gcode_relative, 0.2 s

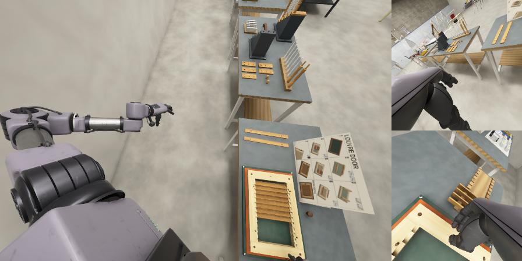R 275 -537 92, 35 24 -90, -74 -52 -43, 14, tips 15 32 124, 22 61 125, 5 61 125, -11 40 66, -27 38 59. L 361 437 260, 0 0 -100, -100 0 0, 96, tips 15 12 123, 26 -105 124, 5 -106 125, -16 -106 122, -40 -102 103. Base. Camera 204 40 954, 30 27 -92, 67 -74 0

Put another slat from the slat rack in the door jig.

T1 G91 G1 X-44.7 Y-15.5 Z0.4 A-4.2 B6.4 C-0.3 S13.9
